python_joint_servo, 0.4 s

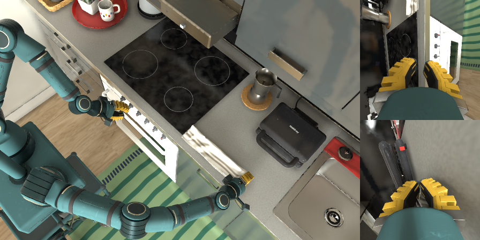R joints -113 -60 -138 59 47 16 159, 670 -673 936, 92 -10 -37, -37 4 -93, 0. L joints -12 37 31 129 53 -40 35, 478 -119 1027, 67 -38 -64, -64 16 -75, 18. Torso joints 99. Camera 170 -710 2226, 34 30 -89, 71 -71 3
right.servo_j([-1.979, -1.055, -2.409, 1.033, 0.826, 0.271, 2.776])
right.gripper.move(0.000)
left.servo_j([-0.203, 0.649, 0.550, 2.252, 0.920, -0.705, 0.611])
left.gripper.move(0.018)
torso.move(0.099)

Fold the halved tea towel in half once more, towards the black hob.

right.servo_j([-1.976, -1.053, -2.401, 1.037, 0.820, 0.265, 2.760])
left.gripper.move(0.016)
